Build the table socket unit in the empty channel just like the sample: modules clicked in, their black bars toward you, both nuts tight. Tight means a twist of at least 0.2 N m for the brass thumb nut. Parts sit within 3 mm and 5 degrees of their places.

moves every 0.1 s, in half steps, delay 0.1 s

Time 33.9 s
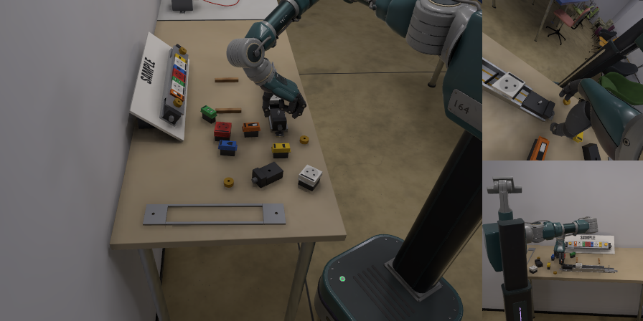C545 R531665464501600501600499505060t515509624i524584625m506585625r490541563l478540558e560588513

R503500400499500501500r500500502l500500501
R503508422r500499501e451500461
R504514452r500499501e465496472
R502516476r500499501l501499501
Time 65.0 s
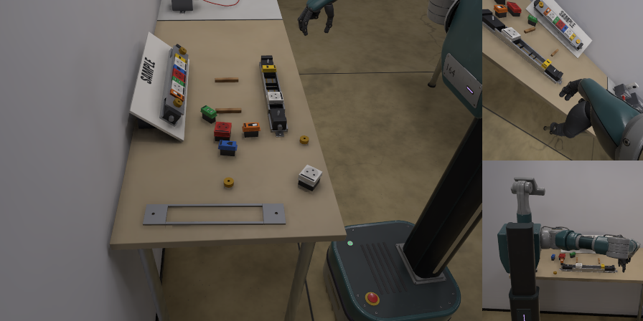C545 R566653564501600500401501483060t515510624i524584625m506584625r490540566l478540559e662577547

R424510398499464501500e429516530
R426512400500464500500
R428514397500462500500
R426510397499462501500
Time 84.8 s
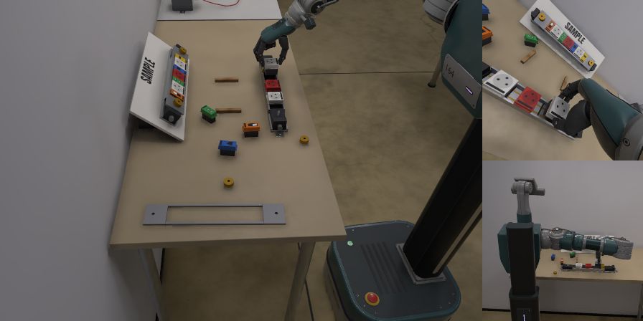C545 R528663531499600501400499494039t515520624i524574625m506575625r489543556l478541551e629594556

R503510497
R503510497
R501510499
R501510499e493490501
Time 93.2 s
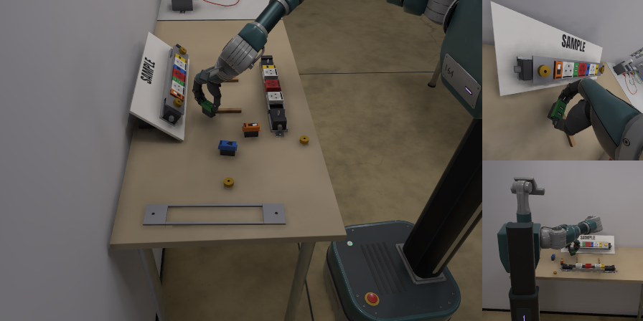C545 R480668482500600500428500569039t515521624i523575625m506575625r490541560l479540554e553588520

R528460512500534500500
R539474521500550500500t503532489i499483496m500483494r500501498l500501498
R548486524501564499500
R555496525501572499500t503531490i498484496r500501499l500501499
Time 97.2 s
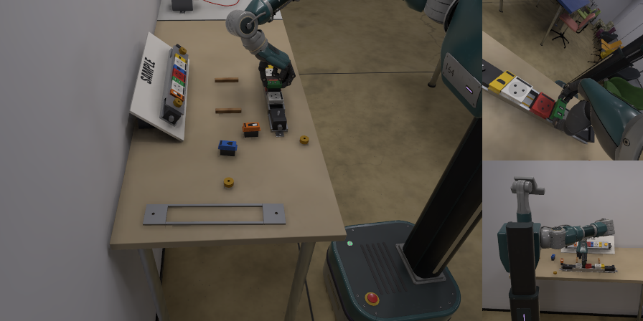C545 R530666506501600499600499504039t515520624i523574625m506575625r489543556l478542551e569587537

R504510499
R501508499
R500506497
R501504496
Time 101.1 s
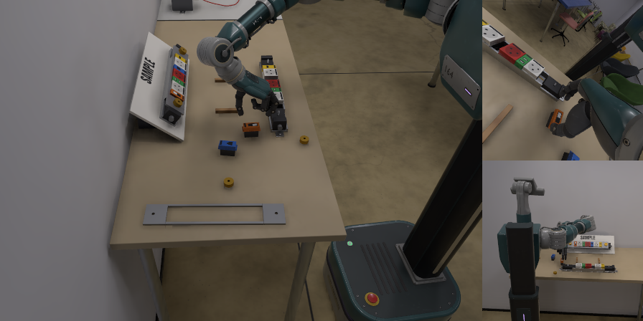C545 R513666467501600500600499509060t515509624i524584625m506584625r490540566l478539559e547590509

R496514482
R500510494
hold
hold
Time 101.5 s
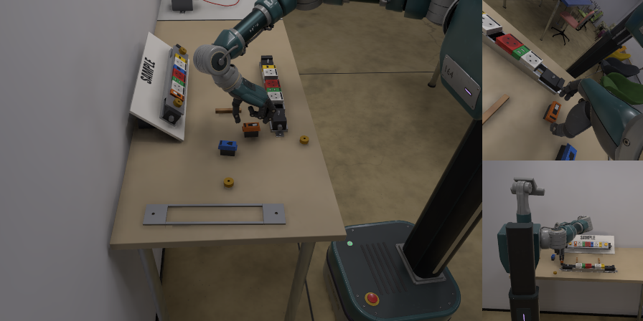C545 R511668464500600500599500510060t515509624i524584625m506584625r490540566l478539559e545592504

hold
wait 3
R503512500
R503526500
R503530500
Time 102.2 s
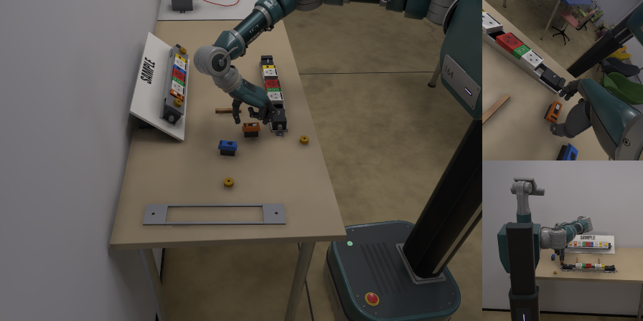C545 R511670464500600500599500510060t515509624i524584625m506584625r490540566l478539559e545592504

R501524499
R501514499
hold
hold
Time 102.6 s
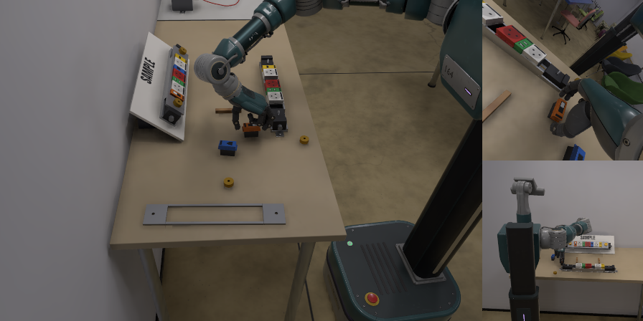C545 R511674464500600500599500510060t515509624i524584625m506584625r490540566l478539559e545595503

hold
Rt500506500i500494500m500494500
Rt500512500i500489500m500489500
Rt500512500i500488500m500488500
Rt500503500i500499500m500499500
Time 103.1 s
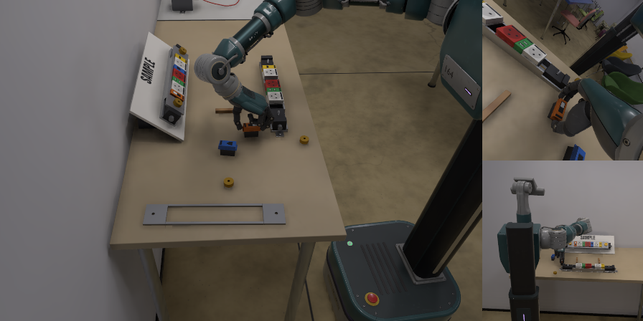C545 R511674464500600500599500510045t515517624i524576626m506576626r490540566l478539559e545595503

Rt500509498i499496499m500496498r500500499
Rt502523495i498490498m500490496r500500497l501500498
Rt503535489i498482496m499482494
Rr500500497l501501497
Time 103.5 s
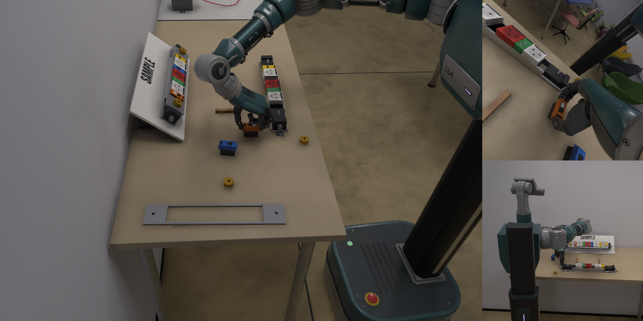C545 R511674464500600500599500510040t515520624i523575625m506575625r490540564l479539558e545595503

R503490500t503535489i498480495m499481494r500500497
R503474500l501500498
R503458500m500481494r500500497l500500498
R504446501500496500500
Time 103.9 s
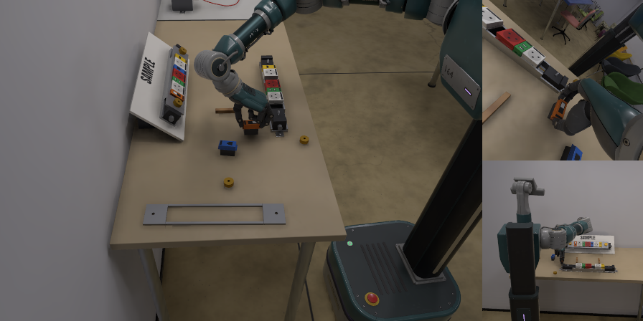C545 R511671464500600500599500510039t515520624i523574625m506574625r490540561l479540555e545594504

R506448503500488500500t503534489i499482496m500482494r500501497l500500498e501470507
R508458506500476500500e499468501
R511468509500460500500t503532490i499484496m499483494r500501498l500501498e499474499
R514476514500444500500r500501499e499482501
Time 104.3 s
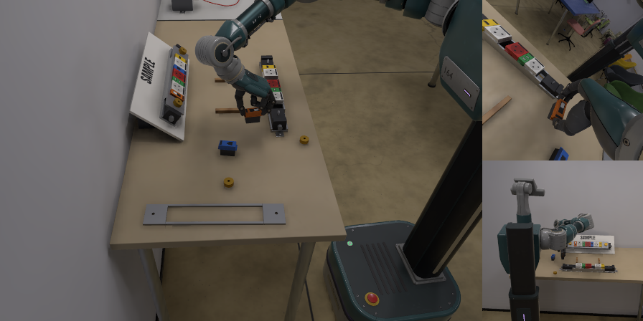C545 R512661465500600499597500524039t514520624i524573625m507574625r490541558l479540553e545587506

R517486517503434500500t504531491i498485496m499484495r500501499
R518494519503428500500t504530491r500501499l500501499e501462499
R518498519500426500500e504462504
R518496519500426500500e510474516
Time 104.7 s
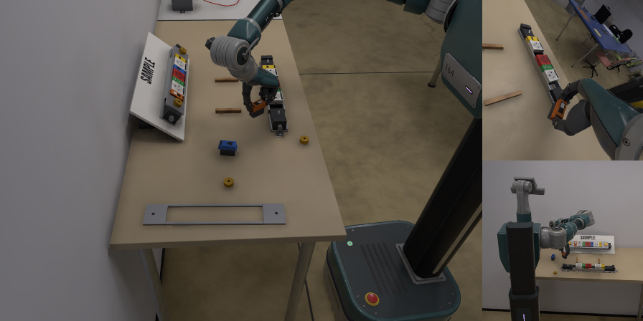C545 R515659470500600500574500568039t515519624i524574625m506574625r490542556l478542551e546581507

R519498520500426500500t503530491r499501499e512482521
R518500519501426499500
R518498519501428499500
R518498519500428500500
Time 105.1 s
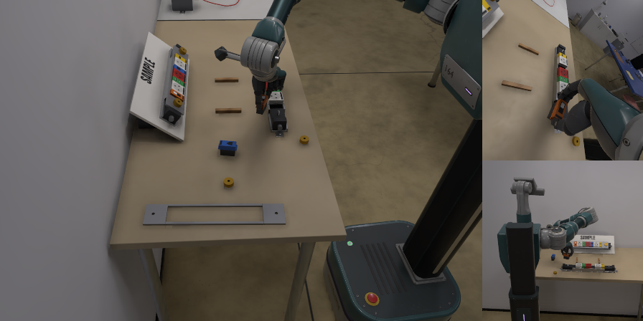C545 R519659474501600500526500596039t515519624i524573625m506574625r490543556l478542551e549576511

R519500520500426500500
R518498519501426501500
R518498519501426501500
R518500519500426500500e552510569
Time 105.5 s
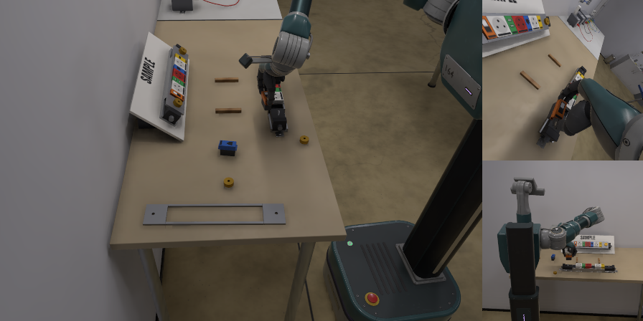C545 R522658479500600500471500596039t515519624i524573625m506574625r490543556l478542551e555573520

R519500517500426500500e565534579
R519498517500426500500e579538585
R518498519500426500500e589534578
R518500519500426500500e603534578
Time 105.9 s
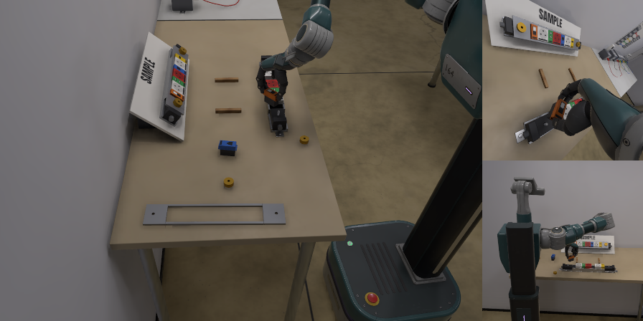C545 R526658483501600501425500566039t515519624i524573625m506574625r490543555l478542551e568578536

R518502519499428501500e613532572
R517502520499430501500e613528557
R514504517501438501500e601524544
R511504514500450503500
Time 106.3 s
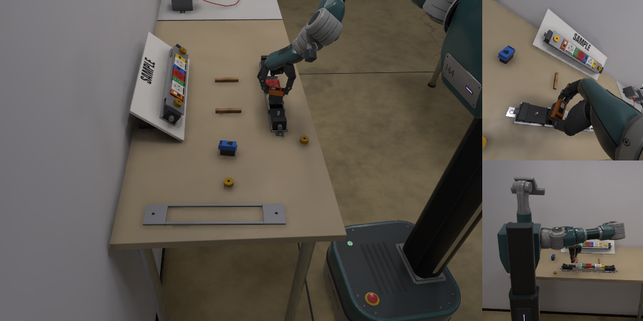C545 R529659487500600501402500519039t515519624i524573625m506574625r490543555l478542551e590584550

R507508507499464501500
R504512504499478499500
R504512501500490500500
hold
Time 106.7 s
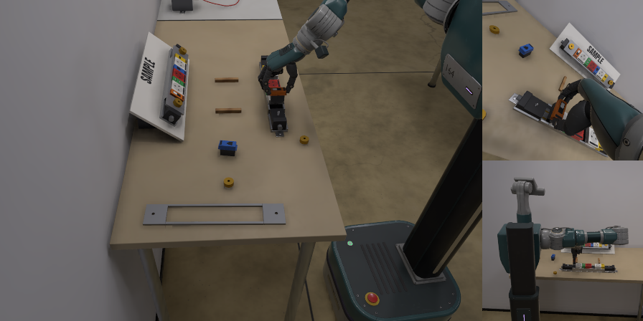C545 R530661489500600501400500495039t515519624i524573625m506574625r490543555l478542551e601587554

hold
hold
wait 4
R501500499
R501504496500498503500
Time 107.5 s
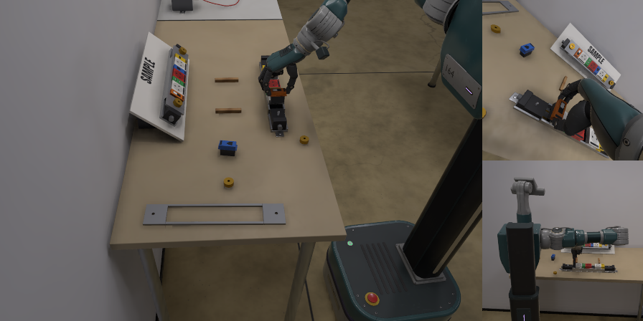C545 R530662489499600501400499495039t515519624i524573625m506574625r490543555l478542551e602587554

R502506493501498504500
R503508494
R503510497
R501510499
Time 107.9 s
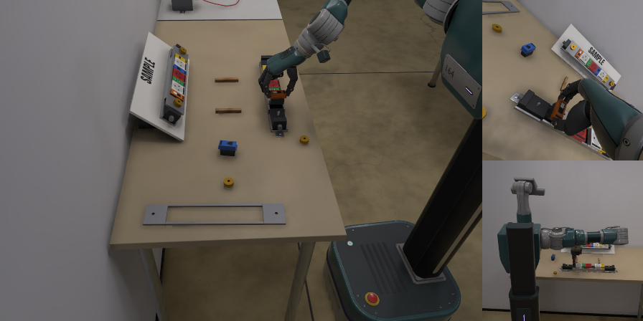C545 R530663488498600502400498494039t515519624i524573625m506574625r490543555l478542551e601588554

R501510499
R501510499
R501510499
R501510499
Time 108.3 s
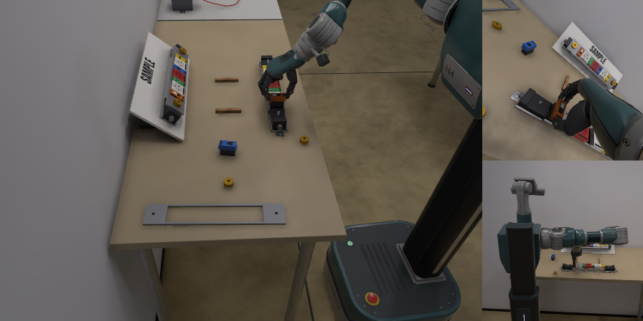C545 R530666488498600501400498494039t515519624i524573625m506574625r490543555l478542551e600588553

R501510499
R503510497
R503510497
R503510497
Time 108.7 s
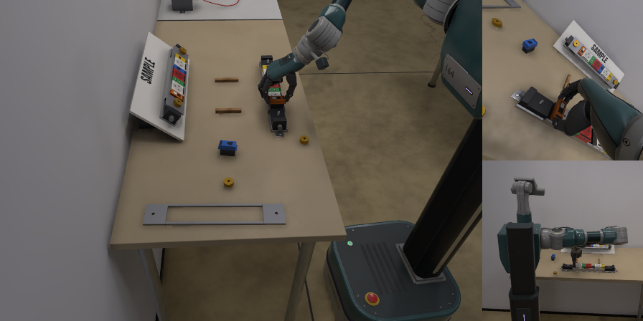C545 R530668488498600501400498494039t515519624i524573625m506574625r490543555l478542551e599588553

R503508497
R504508499
hold
R504506501
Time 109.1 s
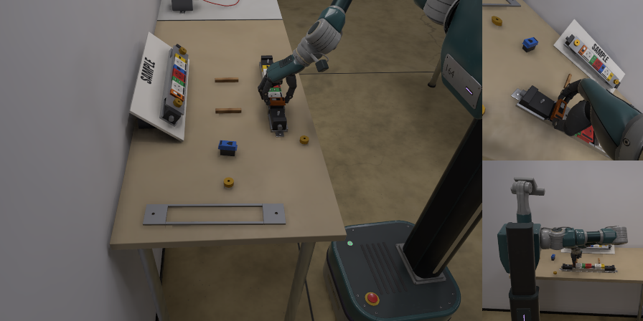C545 R530670488497600502400497494039t515519624i524573625m506574625r490543555l478542551e598588553

R503506503
hold
R501504499
R501506496
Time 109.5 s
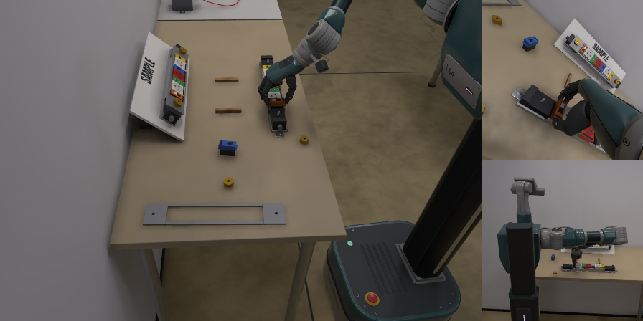C545 R530670488497600501400497494039t515519624i524573625m506574625r490543555l478542551e598588553

R503508497t503531491i499485497
R503512497
R503516497
R504518499
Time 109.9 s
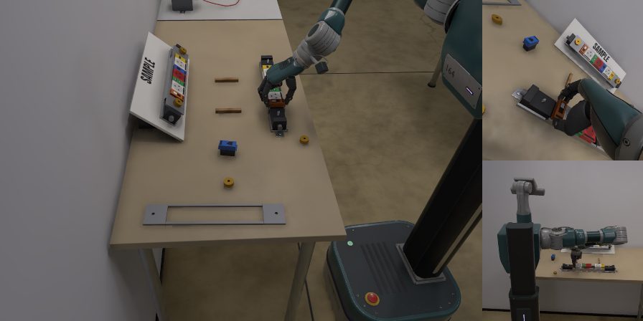C545 R530671488497600501400497494039t514520624i524573625m506574625r490543555l478542551e597588553

R504522499
R504518499
hold
Rt504530491m499485495
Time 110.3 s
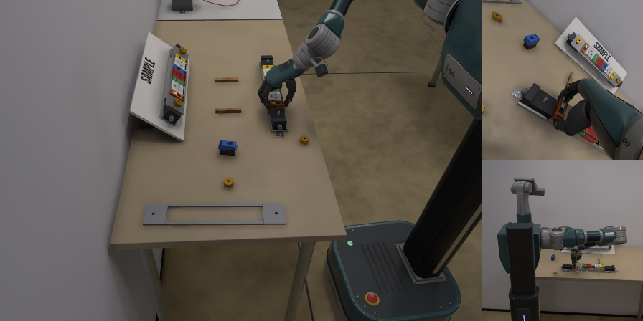C545 R530673488497600501400497494040t514519624i524573625m506574625r490543555l478542551e596589552

R504512499
hold
Rt502515497i499492499m500492498
R503510500t501500500i501500500m501500500
R503508500t500499500i500501500m500501500
Rt500499500i500502500m500502500
R504506499t500499500i500502500m500502500
R503504500t500498500i500503500m500503500
R503496500t501491500i500509500m500509500r500500503l501498502
R501480499t502489501i500511500m500512501r500499504l500499503
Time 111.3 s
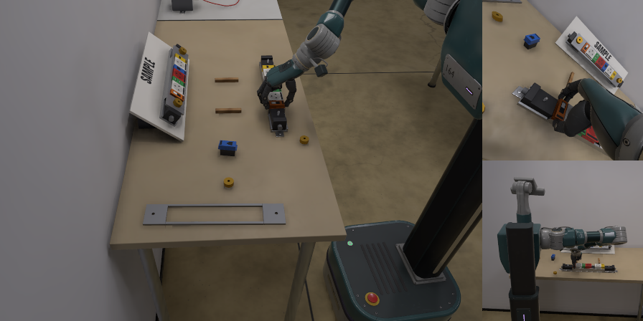C545 R530673488497600501400497494045t513517624i524577625m506577625r490543555l478542551e596589552

R493464487t501492501i499508500m500506501r500498507l501498505
R481458471500502500500t501498500i500501500m500501500r500499504l500499504
R463464447500506500500t500502500i500498500m500498500
R443478427500508497500m500498500r500500502l500500502
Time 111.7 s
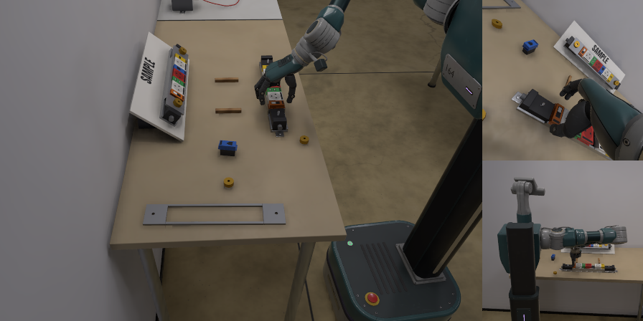C545 R528667486497600501400498495064t515507625i524586625m506586626r490541562l478540556e595588552

R428490408500510497500
R420498397500510500500r500500502l501500502
R419500395500512500500r500500502
R420498397499512499500
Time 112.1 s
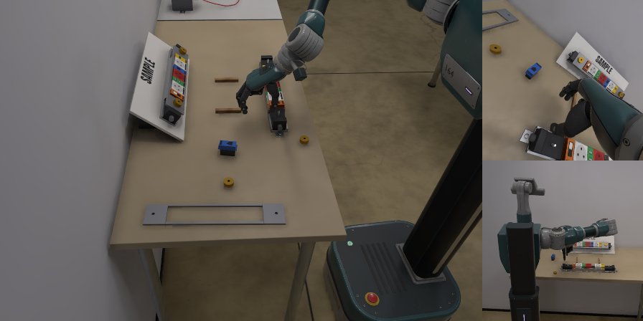C545 R513665467499600501400499502061t515509625i524585625m506584626r490541564l478540558e570585538

R431500408497510500500
R445504425499508501500
R463508450e467522448
R481514471l500499501e482520470
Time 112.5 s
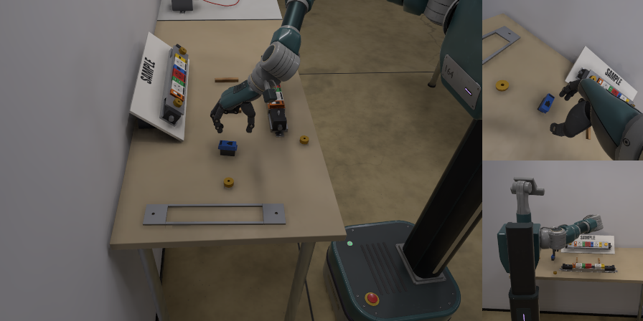C545 R498665448500600500400500509061t515509625i524585625m506584626r490541565l479540559e552587518

R493514487e493514487
R499506496499502501500
R501500499r500500501
hold
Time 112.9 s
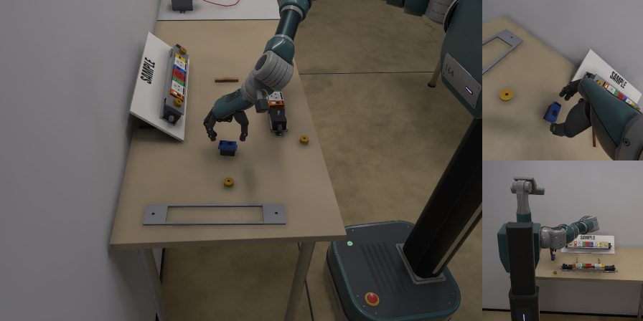C545 R494667444500600500401500511061t515509625i524585625m506584626r490541565l478539560e550589514

hold
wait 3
R501514499
R499528499
R500532497
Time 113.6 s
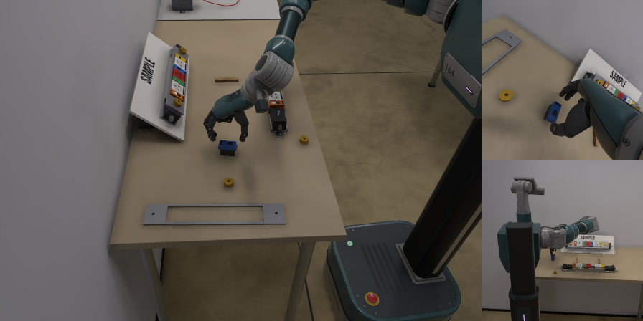C545 R494669444500600500401500511061t515509625i524585625m506584626r490541566l478539560e550590514

R503524497
R504514499
hold
R501498499
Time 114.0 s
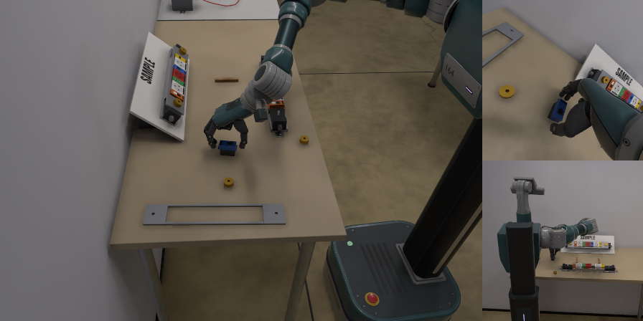C545 R494674444500600500401500511061t515509625i524585625m506584626r490541566l478539560e549593513

R501498499
Rt500502500i500497500m500497500
Rt500508500i500492500m500491500
Rt500511500i500488500m500488500
Rt500511500i500488500m500489500
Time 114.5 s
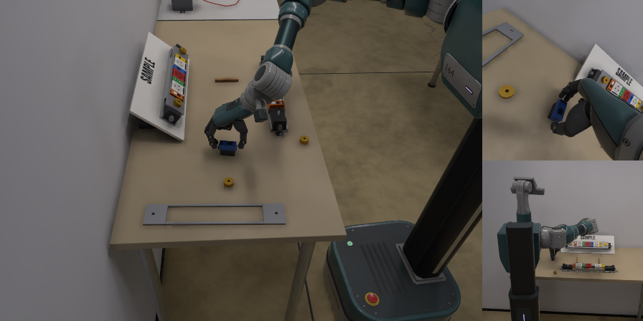C545 R494674444500600500401500511050t515513625i524579626m506578626r490541566l478539560e549593513

Rt500509500i500494500m500494500
Rt500505499m500496498
R501500499501498499500t502520495i499491497m500491496r500500497l501501498
Rt503533490i498485496m499484494
